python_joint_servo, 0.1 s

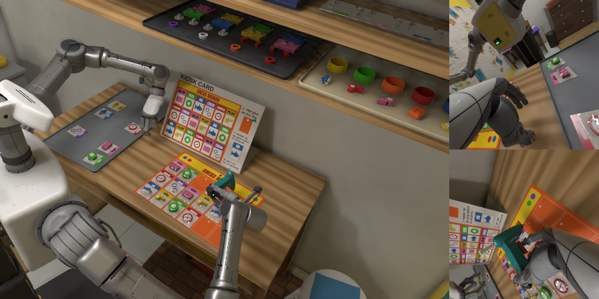R joints 23 60 -17 117 103 -61 107, 574 -195 104, -10 100 -1, 48 4 -88, 45, tips 14 26 137, 33 110 135, 5 63 129, -14 65 127. L joints 89 60 -88 88 138 -88 -107, 587 253 84, 0 -2 -100, 82 57 -1, 54, tips 13 -16 134, 26 -85 136, 7 -85 135, -11 -43 71. Torso joints 613. Base. Camera -26 -773 1063, 54 50 -68, 74 -67 9
right.servo_j([0.408, 1.042, -0.293, 2.043, 1.792, -1.059, 1.862])
right.gripper.move(0.045)
right.move_thumb(0.014, 0.026, 0.137)
right.move_index(0.033, 0.110, 0.135)
right.move_middle(0.005, 0.063, 0.129)
right.move_ring(-0.014, 0.065, 0.127)
left.servo_j([1.546, 1.053, -1.539, 1.527, 2.414, -1.528, -1.861])
left.gripper.move(0.054)
left.move_thumb(0.013, -0.016, 0.134)
left.move_index(0.026, -0.085, 0.136)
left.move_middle(0.007, -0.085, 0.135)
left.move_ring(-0.011, -0.043, 0.071)
torso.move(0.613)
base.move(0.000, 0.000, 0.000)

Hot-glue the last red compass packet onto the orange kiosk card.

right.servo_j([0.408, 1.043, -0.292, 2.044, 1.792, -1.059, 1.862])
right.gripper.move(0.030)
right.move_thumb(0.022, 0.066, 0.125)
right.move_index(0.033, 0.111, 0.135)
right.move_middle(0.005, 0.048, 0.120)
right.move_ring(-0.012, 0.048, 0.119)
left.servo_j([1.535, 1.097, -1.559, 1.493, 2.362, -1.679, -2.072])
